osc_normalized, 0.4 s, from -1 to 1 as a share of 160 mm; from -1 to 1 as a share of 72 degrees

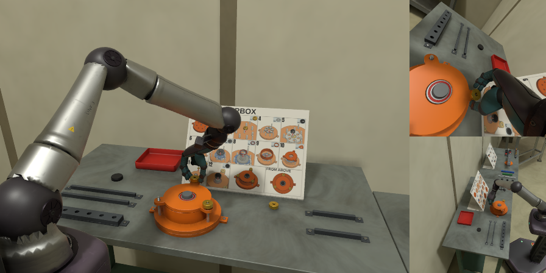R 561 -133 90, 1 -1 -100, 30 95 -1, 31, tips 15 24 125, 24 70 125, 6 70 125, -10 40 66, -22 39 59. Base. Camera -298 -445 586, 89 29 -36, 30 -95 -1

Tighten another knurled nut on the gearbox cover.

[-0.006, -0.002, -0.001, -0.001, 0.002, 0.647, 0.40, 0.001, 0.021, 0.000, -0.003, -0.013, 0.000, 0.000, -0.016, 0.000, 0.000, 0.000, 0.000, 0.000, 0.000, 0.000, 0.000, 0.000, 0.000]
